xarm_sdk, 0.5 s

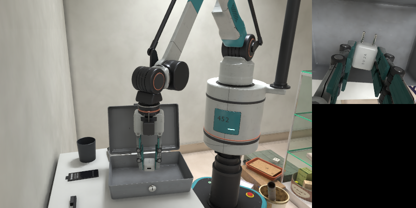R 686 -107 85, -1 0 -100, -50 87 0, 35. Camera 1244 230 469, -83 -47 -30, -49 87 1
arm.set_servo_cartesian([685.8, -107.0, 85.3, 179.9, -0.3, -150.1])
arm.set_gripper_position(251)

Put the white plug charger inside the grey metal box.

arm.set_servo_cartesian([685.8, -107.4, 72.1, 179.9, -0.3, -150.2])
arm.set_gripper_position(206)
